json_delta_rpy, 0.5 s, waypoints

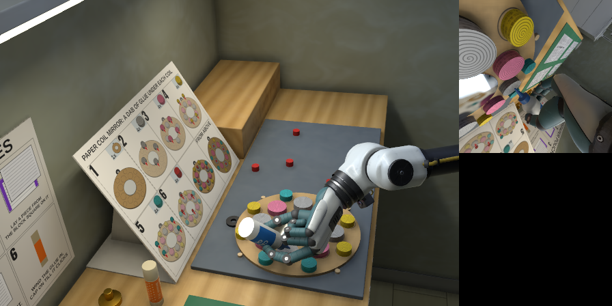R 437 -279 78, 93 -25 -26, 12 90 -43, 29, tips 16 21 125, 23 65 125, 6 66 125, -10 43 56, -22 42 51. Base. Camera 553 383 684, -7 -85 -53, -99 12 -7

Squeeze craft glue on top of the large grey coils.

{"arm": {"position": {"x": 0.6, "y": -0.6, "z": -1.9}, "rotation": {"roll": 0.0, "pitch": -0.1, "yaw": 0.1}, "grip": 0.15, "thumb": {"thumb_x": 1.4, "thumb_y": 22.8, "thumb_z": -5.6}, "index": {"index_x": -1.1, "index_y": -9.2, "index_z": -2.8}, "middle": {"middle_x": -0.7, "middle_y": -12.6, "middle_z": -5.0}, "ring": {"ring_x": -0.1, "ring_y": -0.5, "ring_z": 0.5}, "little": {"little_x": 0.3, "little_y": 0.0, "little_z": 0.0}}}
